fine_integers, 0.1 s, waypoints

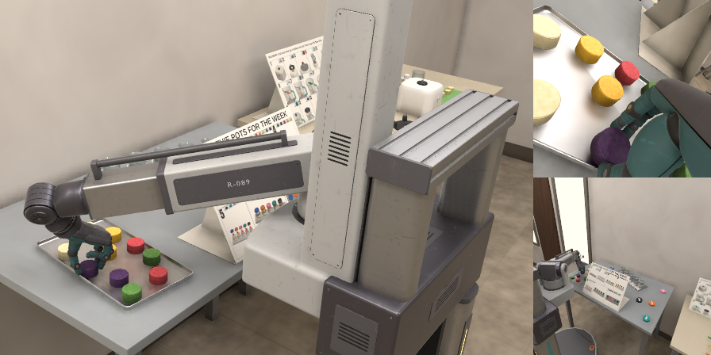R 511 260 26, 0 0 -100, -23 -97 0, 35, tips 15 13 123, 24 64 123, 7 63 123, -8 30 72, -17 30 63. Base. Camera -549 1120 914, 51 -74 -44, -80 -59 6
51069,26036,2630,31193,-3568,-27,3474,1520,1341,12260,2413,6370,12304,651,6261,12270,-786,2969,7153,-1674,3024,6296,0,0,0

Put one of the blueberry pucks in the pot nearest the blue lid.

51070,26031,4629,31217,-3537,-56,2069,1606,2193,12059,2301,5765,12216,624,5757,12076,-779,2837,6647,-1582,3009,6018,1,14,0
